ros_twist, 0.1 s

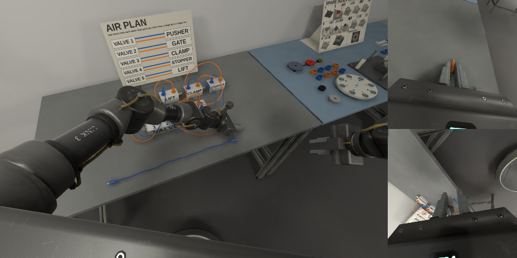R 471 -345 171, 41 28 -87, -89 -6 -45, 22. L 644 -129 16, 34 -74 -58, -91 -42 0, 11. Base. Camera 123 10 672, 59 8 -81, 14 -99 0

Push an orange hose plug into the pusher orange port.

right_twist: {linear: {x: 0.000, y: 0.000, z: 0.000}, angular: {x: 0.00, y: 0.00, z: 0.00}}
right_gripper: {position: 0.022}
left_twist: {linear: {x: -0.031, y: 0.045, z: 0.216}, angular: {x: -0.02, y: 0.14, z: 0.17}}
left_gripper: {position: 0.000}
cmd_vel: {linear: {x: 0.000, y: 0.000}, angular: {z: 0.00}}
